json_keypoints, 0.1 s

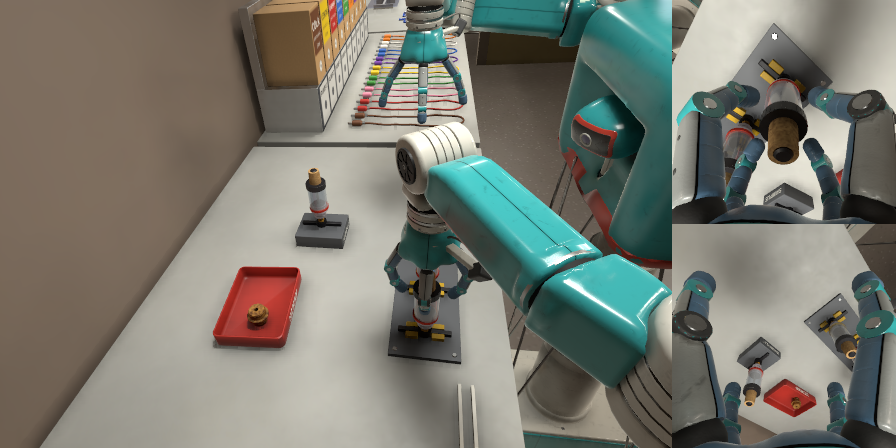R 416 -48 256, 0 0 -100, 0 100 0, 126, tips 0 -73 123, 72 0 123, 0 72 123, -72 0 123. L 404 287 115, 0 0 -100, 10 100 0, 56, tips 0 35 123, 35 0 123, 0 -34 123, -34 0 123. Base. Camera 425 689 564, 19 -76 -63, -98 -16 -10
{"right": {"points": [416.7, -48.4, 376.0, 416.4, -121.5, 256.0, 416.4, 24.6, 255.9], "thumb": [0.0, -72.6, 123.2], "index": [72.4, 0.0, 123.3], "middle": [0.0, 72.4, 123.3], "ring": [-72.4, 0.0, 123.3]}, "left": {"points": [404.5, 287.1, 235.4, 408.1, 324.6, 115.4, 400.9, 249.4, 115.5], "thumb": [0.0, 34.8, 122.9], "index": [34.8, 0.0, 123.2], "middle": [0.0, -34.2, 122.8], "ring": [-34.3, 0.0, 123.4]}, "base": [0.0, 0.0, 0.000]}

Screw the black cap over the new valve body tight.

{"left": {"points": [404.6, 286.9, 235.7, 400.0, 324.5, 115.7, 408.9, 249.2, 115.8], "thumb": [0.0, 35.1, 122.8], "index": [35.2, 0.0, 123.1], "middle": [0.0, -34.9, 122.8], "ring": [-35.2, 0.0, 122.9]}, "base": [0.3, 0.0, 0.000]}
